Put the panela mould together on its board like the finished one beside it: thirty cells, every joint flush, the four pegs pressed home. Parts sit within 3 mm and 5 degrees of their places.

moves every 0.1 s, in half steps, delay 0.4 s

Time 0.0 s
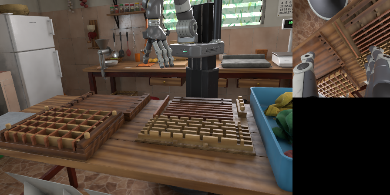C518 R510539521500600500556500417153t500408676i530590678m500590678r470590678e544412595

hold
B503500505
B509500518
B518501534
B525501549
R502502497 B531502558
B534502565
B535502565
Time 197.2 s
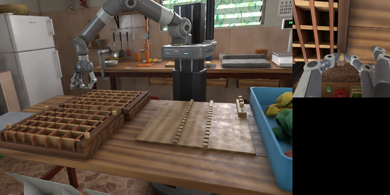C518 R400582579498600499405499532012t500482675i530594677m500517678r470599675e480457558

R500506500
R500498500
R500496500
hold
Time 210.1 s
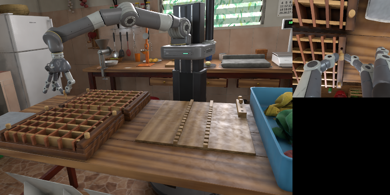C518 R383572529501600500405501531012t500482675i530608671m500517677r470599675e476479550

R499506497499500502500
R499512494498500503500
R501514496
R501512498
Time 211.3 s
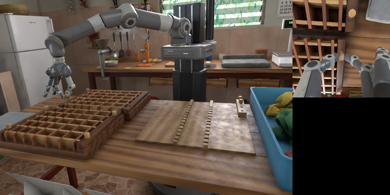C518 R383577528499600499405499532012t500482675i530608671m500517677r470599675e477481549

R500516500
R500520500
R500524500t500520491m500465481
R500522500
R502526501
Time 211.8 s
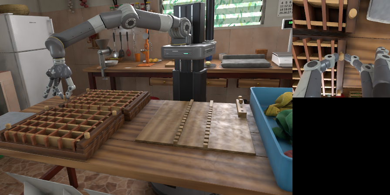C518 R383578528499600499405499532012t500482675i530608671m500517677r470599675e477481549

R500530500
R500526500
R502520501
R500514500
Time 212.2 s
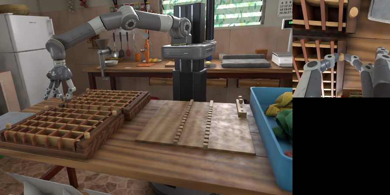C518 R383581528498600499405499531012t500482675i530608671m500517677r470599675e476483549

R500506500
R500498500
R500496500
hold
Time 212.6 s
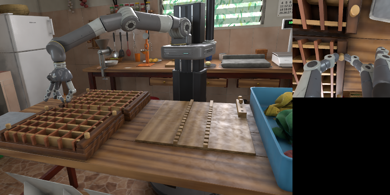C518 R383583528498600499405499532012t500482675i530608671m500517677r470599675e476484549

hold
Rt500511496m500481492
Rt500501500m500499500
Rt500499500m500501500
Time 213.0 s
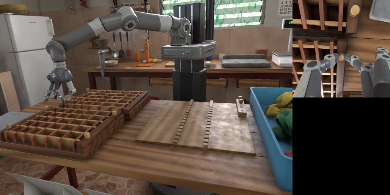C518 R383583528499600499405499532012t500482675i530608671m500517677r470599675e476484549

Rt500498500m500502500
Rt500497499m500503499
Rt500497499
Rt500497500
Rt500497500
R502490501
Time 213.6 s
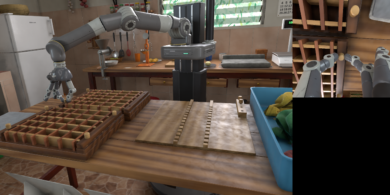C518 R383583528499600499405499532017t500479675i530608671m500519678r470599675e476484549

R502470501
R510452500i500505497m500501500r500507496e513472487
R527444496500496500500t500499501i500511492m500502501r500515491
R552454492501492498500t500499501r500519487
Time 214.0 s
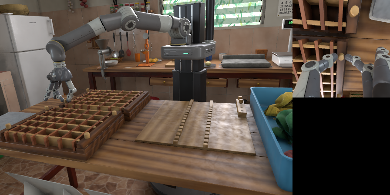C518 R383583528499600499405499532022t500477675i530608671m500521677r470599675e476484549

R580474489501488498500t500499501i500506495r500517488
R601494487501486498500i500505495m500501500r500512491
R615498484501484498500i500507494r500507494
R621496486503482499500i500508494
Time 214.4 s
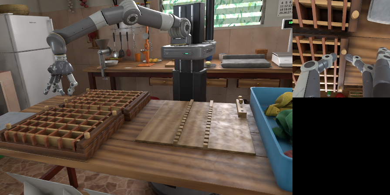C518 R387572528498600499405499530025t500475675i530613667m500523678r470609670e480476546

R624498486503482499500r500502498
R625498484501482498500
R623498483502482497500e582444491
R622498484502482497500e579450494
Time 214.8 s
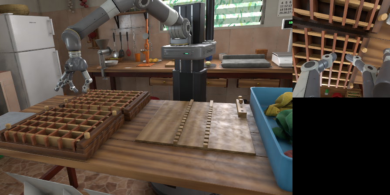C518 R410570525498600498402499519027t500474676i530622659m500524678r470623659e496459539

R624498486501482498500e578452503
R625498484501482498500
R622498484501482498500
R622498484502482497500
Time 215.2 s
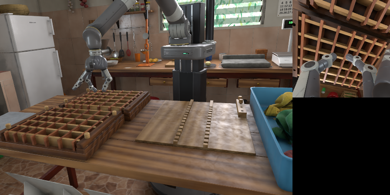C518 R437570522498600499400499505027t500474676i530623658m500524678r470624657e514443537

R622500484502482497500
R622500484501482498500
R622500484501484498500
R622498484501484498500
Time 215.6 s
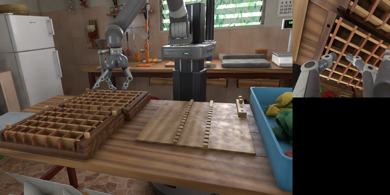C518 R464569519499600498400499491027t500474676i530623658m500524678r470624657e531432539

R622500484501482498500
R624500486501482498500e567482522
R622500484501482498500
R622502484501482498500
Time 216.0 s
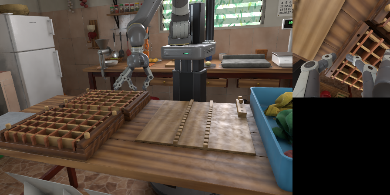C518 R491569515499600499402499478027t500474676i530623658m500524678r470624657e546425544

R621502486501482498500
R621502486501482498500
R622502484500482500500
R622502484500482500500
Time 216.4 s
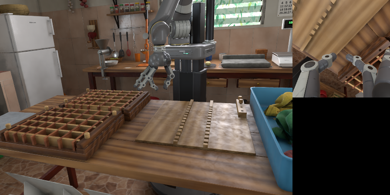C518 R519569512499600499406499465027t500474676i530623658m500524678r470624657e561420550

R624502486501482498500
R622502484499482497500e556506521
R622502484499484497500
R621502486501482498500
